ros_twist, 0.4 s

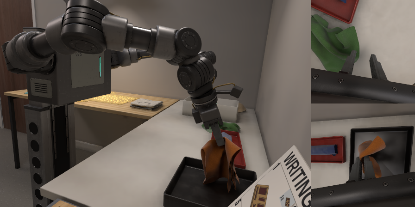R 739 -162 938, 37 25 -90, 28 -95 -15, 8. L 604 371 881, 0 0 -100, -96 -27 0, 34. Base. Camera 776 -754 1161, -37 90 -22, 92 39 5

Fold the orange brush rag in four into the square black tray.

right_twist: {linear: {x: 0.013, y: 0.051, z: 0.001}, angular: {x: 0.02, y: -0.03, z: -0.04}}
right_gripper: {position: 0.005}
left_twist: {linear: {x: 0.000, y: 0.000, z: 0.000}, angular: {x: 0.00, y: 0.00, z: 0.00}}
left_gripper: {position: 0.034}
cmd_vel: {linear: {x: 0.000, y: 0.000}, angular: {z: 0.000}}
